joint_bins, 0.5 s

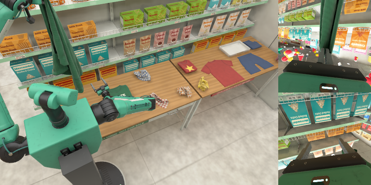R joints 10 60 -48 110 97 46 -52, 590 -335 1172, 96 15 22, -13 99 -7, 97. L joints 137 1 -60 59 -101 79 -144, 533 -135 1954, 78 -53 -34, 56 83 0, 5. Torso joints 905. Base. Camera -511 -100 2359, 54 -33 -77, -48 -87 4

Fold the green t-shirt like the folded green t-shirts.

129 81 122 104 73 180 113 206 128 128 128 128 128 128 128 8 128 128 128 128
